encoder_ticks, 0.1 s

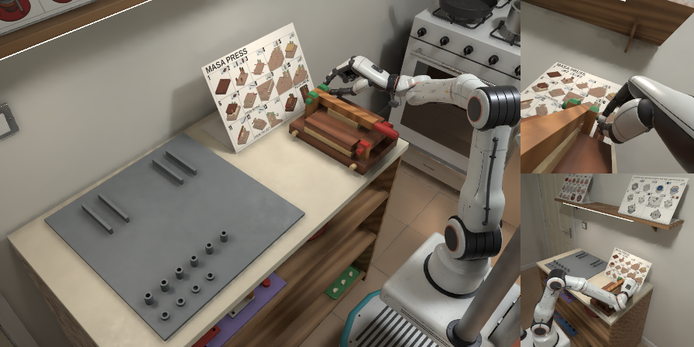R joints 37 15 110 89 72 -135, 708 -169 134, 68 39 -62, 66 3 75, 7, tips 21 46 177, 23 83 178, 9 64 89, -15 61 79, -31 59 72. Torso joints 330. Base. Camera -102 957 1070, 51 -49 -71, -69 -72 1
2467,2215,3298,3060,2866,511,7,21,46,177,23,83,178,9,64,89,-15,61,79,-31,59,72,330,0,0,2048

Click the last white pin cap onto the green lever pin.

2466,2212,3302,3062,2865,510,0,22,56,174,24,73,175,9,64,89,-15,62,78,-31,59,72,330,0,0,2048
